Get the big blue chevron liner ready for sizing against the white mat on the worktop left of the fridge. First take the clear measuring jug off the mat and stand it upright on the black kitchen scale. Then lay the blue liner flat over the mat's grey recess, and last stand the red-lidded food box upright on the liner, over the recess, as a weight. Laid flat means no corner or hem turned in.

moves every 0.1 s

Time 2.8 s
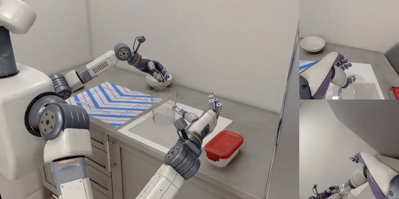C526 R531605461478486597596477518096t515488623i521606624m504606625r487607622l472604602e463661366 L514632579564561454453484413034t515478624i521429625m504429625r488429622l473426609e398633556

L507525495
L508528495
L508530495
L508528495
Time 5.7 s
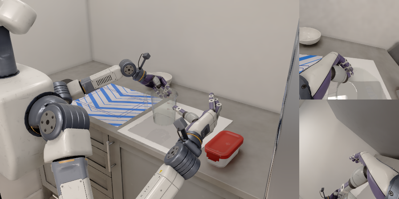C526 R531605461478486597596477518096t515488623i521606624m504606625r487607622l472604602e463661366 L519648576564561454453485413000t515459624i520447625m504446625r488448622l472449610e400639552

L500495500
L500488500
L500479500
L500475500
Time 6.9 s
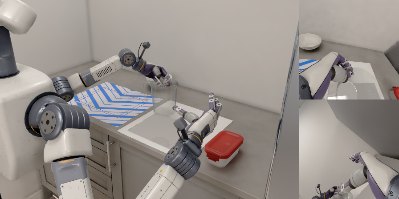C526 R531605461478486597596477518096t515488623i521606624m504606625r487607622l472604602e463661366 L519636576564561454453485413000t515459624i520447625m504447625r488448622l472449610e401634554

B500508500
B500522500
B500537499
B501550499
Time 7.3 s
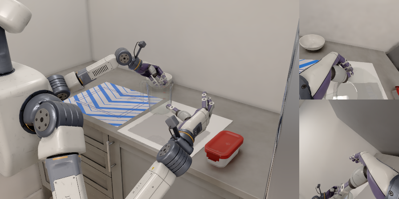C526 R524605466478486597596478518096t515488623i521606624m504606625r487607622l472604602e457661371 L512636581564561454452485413000t515459624i520447625m504447625r488448622l472449610e396634558

B501559499
B500562499
B500560498
B500553499
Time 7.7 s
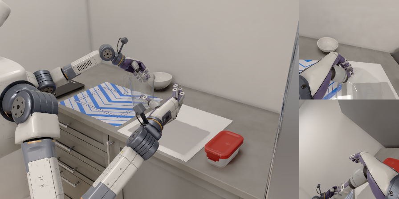C526 R504605483479486597596477518096t515488623i521606624m504606625r487607622l472604602e438661386 L492636598564561454452485414000t515459624i520447625m504447625r488448622l472449610e377634574

B500542499
B500527500
B500511500
hold
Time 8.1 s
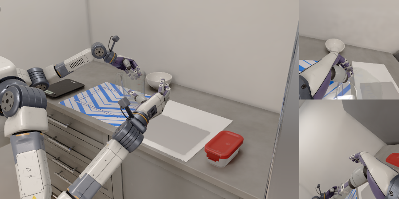C526 R496605489479486597596477518096t515488623i521606624m504606625r487607622l472604602e428661394 L484636604564561453452485414000t515459624i520447625m504447625r488448622l472449610e367634582

hold
hold
hold
Lt503481492
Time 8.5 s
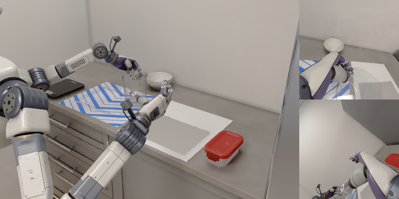C526 R497605488479486597596477518096t515488623i521606624m504606625r487607622l472604602e428661394 L485636603564561454452485414000t515459624i520447625m504447625r488448622l472449610e368634582

hold
hold
hold
hold
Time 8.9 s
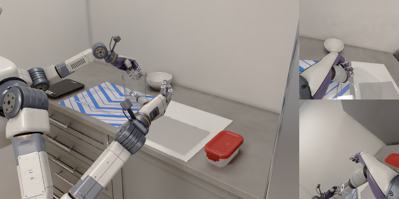C526 R497605488479486597596478518096t515488623i521606624m504606625r487607622l472604602e428661394 L485636603564561454452485414000t515459624i520447625m504447625r488448622l472449610e367634582

hold
hold
Ri501500500r500492501l500499501
Ri502500500m501500500r500462496l502480507
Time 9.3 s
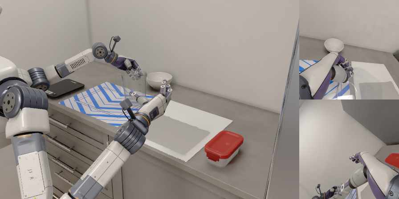C526 R497605488479486597596477518096t515488623i522605624m504606625r487601622l472603603e428661394 L485636603564561454452485414000t515459624i520447625m504447625r488448622l472449610e367634582

Rm502500500r502437471l505448498
Ri502500500r502447450l507438471
Rr502474451l505459452
Rr501495473l502486462
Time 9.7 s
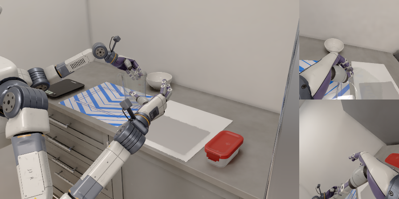C526 R497605488479486597596477518096t515488623i524605624m506606625r489540571l479538570e428661394 L485636603564561454452485414000t515459624i520447625m504447625r488448622l472449610e367634582

Rl500500482
hold
R499502502501498503500t500511501i500485501m500488500r500501498 L495499503500499500500
R498506506503496509500t500512501r500501499 L487499507500498500500
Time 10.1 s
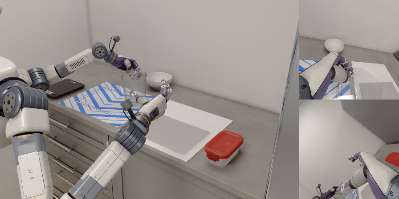C526 R497606489478484596596480519090t515494624i524596626m506600625r490540567l478539560e428661394 L484636604565561454453485413000t515459624i520447625m504447625r488448622l472449610e367634582

R498510509505493514500t500513501i500487500m500488500 L474500514500495500500
R497512511507492517500t500512500i500490500m500488500 L463500521499493500500t503482493i500508497r500505498
R496512511507492518500t500513500i500488500m500488500 L454500526499491500500
R496512511507492518500t500512500i500488500m500488500 L450499528499491500500
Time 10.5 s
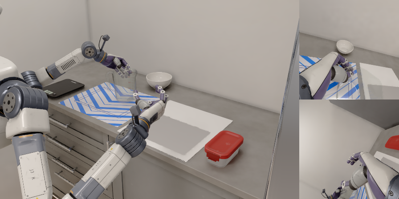C526 R495610493473470591596500528059t515509624i524581626m506584625r490540566l478539560e428662395 L469636613569561461462485409000t516459624i521447625m504447625r487449622l472449610e356640586

R496513512506491517500t500511500i500489500m501488500 L449499528500491500500
R496514513507491518500t500510500i500495500m501490500 L448499529500491501500e458508511
R495515514506491518500t500502500i500496500m500495500 L448499529500490500500e457506510
R494515514506492518500t500502500m500497500 L448499529499490500500
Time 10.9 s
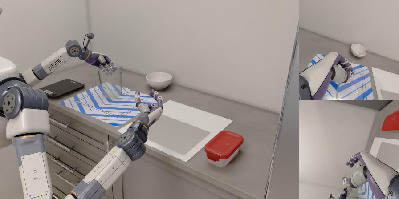C526 R493615498471455584589520541041t515518625i524573626m506574625r490540566l478539560e428664397 L448636625574561471475485404000t516459624i521447625m504447625r487449622l472449610e339644590

R493514515506492517500i500498500 L448499529499490500500
R493514515507492517500t500509499i499495499m500495499r500500498l501501498 L448499529499490500500
R492514515507491518500t500504499i500498499m500498499r500500499l501501499 L448500529500490500500
R491515515507491518500t500501500i500501500m500501500 L448499529500491500500
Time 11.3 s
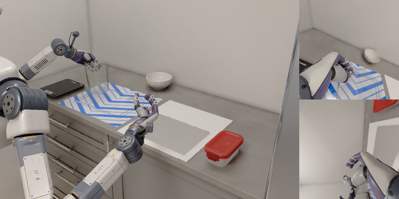C526 R491620504475440576576536554032t515524624i523569625m506570625r490540565l479539559e427667400 L427636637577561482489485402000t516459624i521447625m504447625r487449622l472449610e324645591

R491515515506491518500m500502501r500500501l500500501 L448499529500491501500
R490515515506492517500 L448499529499490500500e463495499
R489515516506492517500e495505507 L449500529499490500500t502482493r502505498e463494498
R488515516507492517500 L449499529500490500500e465494497
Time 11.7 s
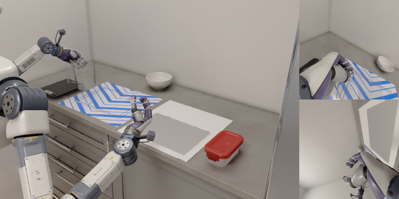C526 R487626510483428567559547565036t515522624i524572625m506572626r490540566l479539560e424669404 L407636650579561492502484401000t516459624i521447625m504447625r487449622l472449610e309644591

R488514517507491518500 L449500529500490500500e467494496
R488514517506491518500 L448499529500490500500
R486514517506491517500 L448499529499490500500
R485514516506492517500 L448499529499490500500
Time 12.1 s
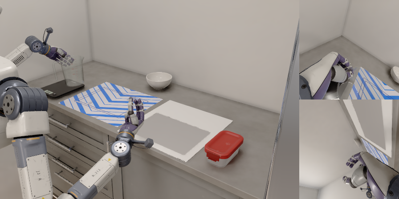C526 R482631517494419559538552576036t515522624i524572625m506572626r490540566l479539560e421673408 L386635662580560503515484402000t516459624i521447625m504447625r488449622l472449610e296641589

R484513516507492518500 L451501527500490500500
R484513517507491518500 L456503525500491501500
R484513517507491517500 L466508519500493501500
R483513517506491517500 L478513513500495500500
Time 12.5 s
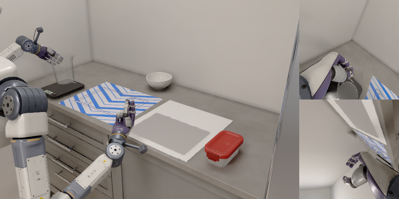C526 R476636523508414550516551585036t515522624i524572625m506572626r490540566l479539560e416676414 L370638672578561512526485405000t516459624i521447625m504447625r488449622l472449610e287639587

R482512516506492518500 L488517506
R482511515506492518500 L495517502
R482510515506491517500 L498513501
R481510515507491517500 L500507500
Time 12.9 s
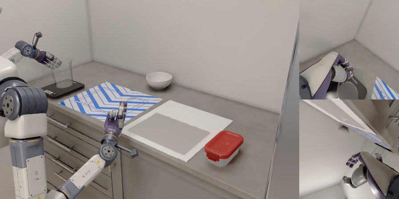C526 R469640529524414545493544589036t515522624i524572625m506572626r490540566l479539560e411678418 L368644673578561513527485405000t516459624i521447625m504447625r488449622l472449610e286641584

R481510515507491517500 Lt501491497i500504499m500503499r500503499
R481509515507492518500 L500500499t500499500i500501500m500501500r500501500
R480508514506491518500 Lt500502500i500498500m500498500r500498500l500498500
R481508513506491517500 Lt500504500i500496500m500496500r500496500l500495500
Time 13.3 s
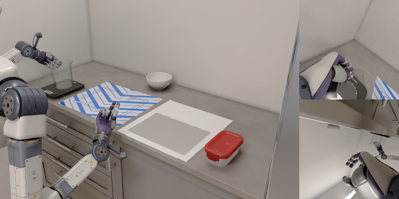C526 R462644535540418540473531591036t515522624i524572625m506572626r490540566l479539560e404680423 L368644673578561513527485405002t515462625i521445625m504445625r488447622l472448609e285642584

R481508513506491517500 Lt500510499i500487500m500491500r499485499l500488500
R481507513507492517500 Lt500518499i500484500m500487499r500481499l500480500
R480507513507492518500 Lt500514500m500487500r500487499l500484500
R481507512506491518500 Lt500508500r500493500l501491500
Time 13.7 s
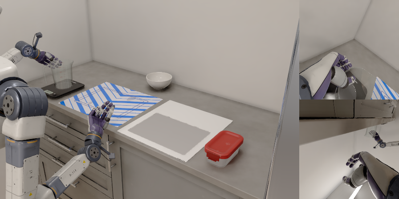C526 R455647540555426538457514589036t515522624i524572625m506572626r490540566l479539560e398681427 L368644673578561513528484405032t515478624i521430625m504431625r488430621l472429610e286642584

R485505509505493514500 Ll501495499
R492503505
R498501501501499502500 Ll500498500
Lt500499500
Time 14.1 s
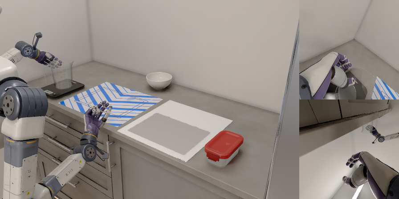C526 R452649542560430538452506587036t515522624i524572625m506572626r490540566l479539560e395681429 L368644673578561513528484405035t515479624i521429625m504429625r487428622l473426609e286642584

hold
R499500501500499501500 L500498500
R493502504502497507500 L499489500500501501500
R486504508505494513500 L498476500500502502500
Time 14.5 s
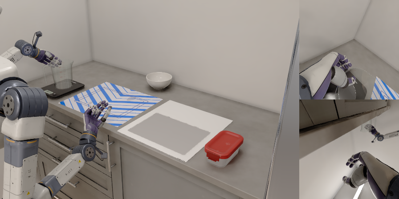C526 R451649543563433539449501586036t515522624i524572625m506572626r490540566l479539560e395681429 L368641673578561512527485405034t516478624i521429625m504429625r487428622l473426609e286641585

R482506510507492517500 L497462499501503503500
R482505510507491517500 L498456497501504504500e500477513
R482505510507491518500e494500504 L506459491502506506500
R483505510506492518500e499500501 L517470483502508509500
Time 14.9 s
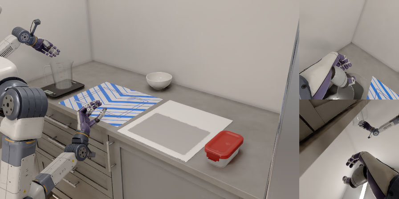C526 R444652547573446541442480579036t515522624i524572625m506572626r490540566l479539560e390680432 L368626670574566509522488403034t516478624i521429625m504429625r487428622l473426609e286633590

R484505510506492518500e500500501 L530484474503511512500
R484504509506491517500e501500501 L538494469504513514500
R484504508507491517500e501501502 L541500467504513514500
R484505508507491518500e502501502 L541501467504513514500
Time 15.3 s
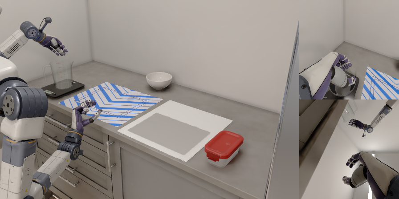C526 R438654551580461545440458569036t515522624i524572625m506572626r490540566l479539560e390681432 L382623658561579501507496400034t516478624i521429625m504429625r487428622l473426609e294630594

R484505508507491518500e502501502 L540504467503513514500
R484504508507491517500e503501502 L540508467503513514500
R485504508506492517500e501501503 L540513466503513513500
R486504508506492517500e502501503 L540517467504512513500
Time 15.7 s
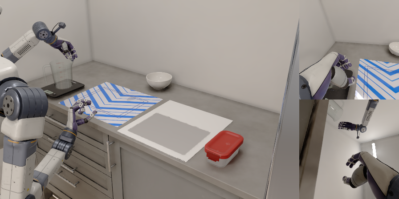C526 R432657555582476552446438557036t515522624i524572625m506572626r490540566l479539560e391681433 L398628644545589496489501401034t516478624i521429625m504429625r487428622l473426609e305630598

R485504508506491518500e502501504 L540523466503512512500
R485504508507491518500e501501504 L539527467503511511500
R486504507507492518500e504501504 L537532468503510511500
R486504507507492517500e504501504 L536535469503510511500
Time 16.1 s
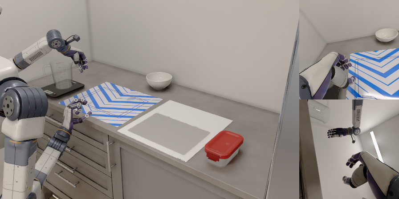C526 R426659558580491560458421544036t515522624i524572625m506572626r490540566l479539560e391681435 L412639631529596495474502403034t516478624i521429625m504429625r487428622l473426609e317632598

R486505507506491517500e501501504 L536536470503510511500
R486504507507491518500e502501505 L536536470503510511500
R485503508507491518500e505502505 L536536469503510511500
R486504507507492518500e504501505 L536536469503510511500
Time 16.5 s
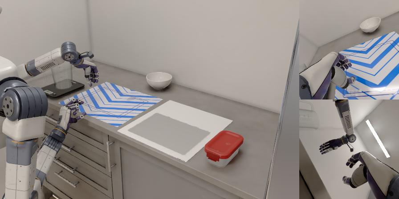C526 R420661561572503569474409532036t515522624i524572625m506572626r490540566l479539560e393682437 L426654618513599496461501408034t516478624i521429625m504429625r487428622l473426609e330636596

R486505507506492517500 L534536470502510510500
R486504507506491518500e503501505 L530533473502510510500
R486504507507491518500e508502506 L522529480502507508500
R487505507507491517500e507502506 L515524487502505505500
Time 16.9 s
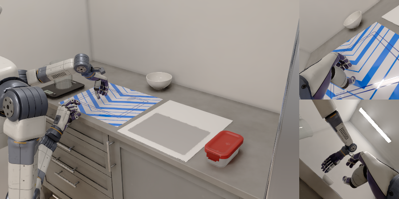C526 R414663564562513578495402521036t515522624i524572625m506572626r490540566l479539560e394682439 L436666609500600498450498413034t516478624i521429625m504429625r487428622l473426609e342639592

R488508508506492516500e503502507 L509521493
R490512509505493514500e503502508 L505519495
R493523511503496509500 L503517498
R496530513 L501515499
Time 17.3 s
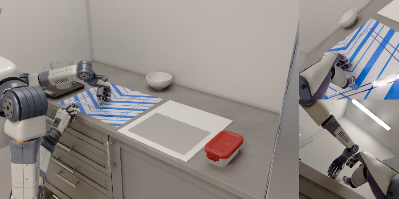C526 R410670569553517583509401514036t515522624i524572625m506572626r490540566l479539560e396683442 L439674607499600498449498414034t516478624i521429625m504429625r487428622l473426609e344641590

R498529512e513502516 L500510500
R499522509e516502513
R501513504e512501507
Lm500499500
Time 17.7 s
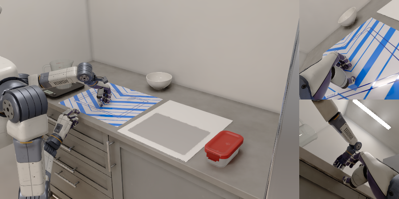C526 R410678572553517583509401514036t515522624i524572625m506572626r490540566l479539560e401684448 L439675607500600499449499414033t516478624i521429625m504429625r487428622l473426609e344642589

hold
Li499499501
hold
L497502496
L491503490
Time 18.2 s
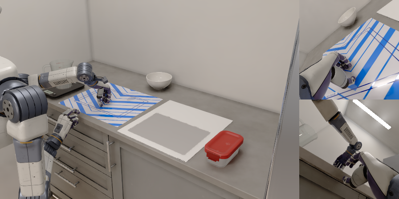C526 R410678571553517583509401515036t515522624i524572625m506572626r490540566l479539560e401684448 L438675606500600499449499414034t516478624i520428626m504429625r487428622l473426609e344642589

L486503483
L482503479
L481503477
L481503477
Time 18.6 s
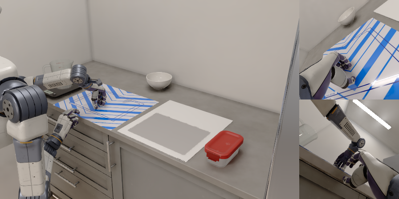C526 R410678571553517583509401515036t515522624i524572625m506572626r490540566l479539560e401684448 L432675599500600499449499414034t516478624i520428626m504429625r487428622l473426609e338645589

L483503479i501501499
L487503484e491502501
L491502490
L495502495
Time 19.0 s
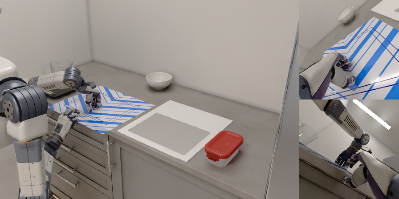C526 R410678571553517583509401515036t515522624i524572625m506572626r490540566l479539560e401684448 L427675592500600499449499414034t516478624i521429625m504429625r487428622l473426609e335647589

Lt500498500r500505500l500505500
Lt500493499i500502500m500501500
Lt500490499i500504500m500502500
R499501501t500505500i500495500m500494500 L499500501l500502500
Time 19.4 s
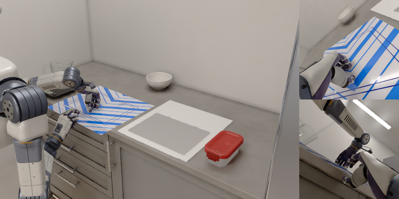C526 R410678571553517583509401515036t515522624i524572625m506572626r490540566l479539560e401684448 L427675592500600499449499414027t516472623i521431625m504430625r487433622l472431609e335647589

R497501503500503500500 L495491503t499506501i500498501m500499501r500495500l500496500
R494501505500505500500t500505500i500495500m500494500e492499511 L490480507i500496501
R494501504500505500500t500504500i500495500m500494500e495499510 L482471511500499499500
Rt500504500i500495500m500494500 L475470514499497496500i500499500m500499500
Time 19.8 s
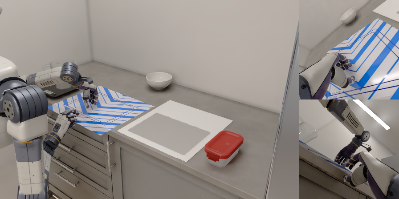C526 R408678573557517581510401514024t515527624i524566625m506565626r490540566l479539560e399684451 L423669594500600498449499414033t515477624i521429626m504429626r487428622l472427609e332644591

Rt500504500i500495500m500494500 L469475513498494491500
Rt500504500i500495500m500494499 L465481513498491487500
Rt500504500i500495500m500494500 L462487513498489485500
Rt500504500i500495500m500494500 L460490513498488484500
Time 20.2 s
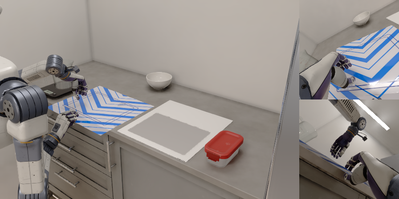C526 R408678573557517580510401514012t515532624i524560626m506557625r490540566l479539560e399684451 L410660600516599497459504409034t514478624i521429626m504428625r487428622l472427609e315644592

Rt500505500i500495500m500495500 L460492513497489484500
Rt500505500i500494500m500495500 L459492513497489484500e438491488
Rt500505500i500494500 L459492513497488484500e437484486
R500500500t500505500i500494500m500496500 L459492512498488484500
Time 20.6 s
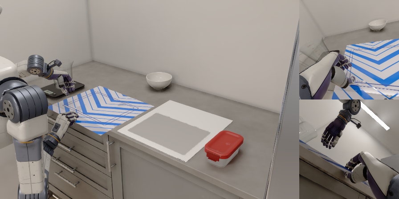C526 R408678573557517580510401514001t515537625i524553626m507552626r490540566l479539560e399684451 L395657605538592498476507403034t514478624i521429626m504428625r487428622l472427609e290641587

Rt500506500i500494499m500494499 L459492512498488484500
Rt500507500 L459492512498489484500
Rt500507498i499496499m499495498 L459492513497489483500
R500500500t500515495i497493497m498492496r500500498l500500498 L461493512498489484500
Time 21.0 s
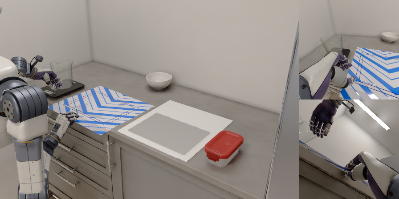C526 R408678573557517580510401514000t515537626i525550626m507551627r490540566l479539560e399683451 L379653610558581503494508401034t515478624i521429626m504428625r487428622l472427609e266626579

R501494501t501522492i496490496m498488494r500500497 L466493511498490486500
R502487502t502524491i496489495m499487493l501500497e505501501 L473494508498492488500e488396499
R503481503r500500497e509502502 L476495507498493489500e502405499
R505470504i497490496r500500497l501501497e516502505 L471495509498491488500e499435488
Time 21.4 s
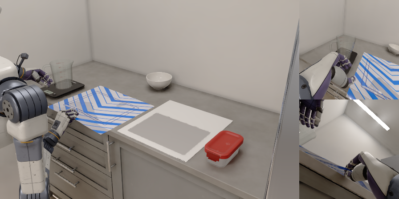C526 R409674573557517580510402514000t516537626i523548625m508550627r490540563l479539557e401684451 L367650614571570509506506400034t515478624i521429626m504428625r487428622l472427609e259589577

R505457506e514501507 L466494510497490487500e492462479
R505448508r500500497l500500498e511499511 L468494509497491488500e485486477
R506446509l500500498e514499517 L478496506498494491500e484503481
R509445512r500501497l500500498e517498523 L490499503e490508489
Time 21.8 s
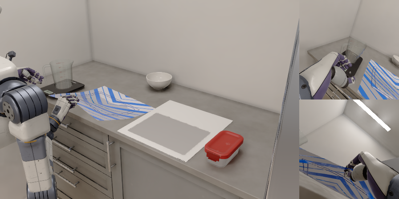C526 R411655576557517580510402514000t516536626i524547625m508550627r490540560l479540554e406684456 L356647618580558515518500402034t515478624i521429626m504428625r487428622l472427609e254580569

R512447514l500501498e520497529 L498501501
R514448517502500499500r500501498l500501498e528493535 L501501500500499500500
R515449519503500498500r500501498e537489541
R516451520504500497500l500501499e534486540
